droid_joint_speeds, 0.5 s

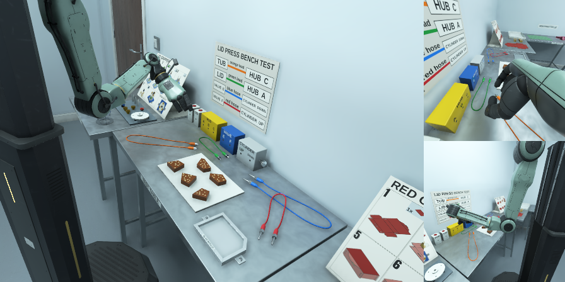R joints -3 3 106 -53 -108 123, 506 -165 163, 39 -35 -85, -60 -80 5, 16, tips 22 31 129, 23 80 131, 8 53 90, -13 48 79. Torso joints 801. Base. Camera -461 -766 641, 79 38 -49, 48 -88 8

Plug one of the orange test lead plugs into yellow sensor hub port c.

[0.10, 0.02, -0.52, 0.21, 0.03, 0.73, 0.88, 0.000, 0.002, 0.001, 0.000, -0.002, -0.001, 0.001, 0.001, -0.001, -0.001, 0.002, -0.001, 0.000, 0.000, 0.000, 0.000]
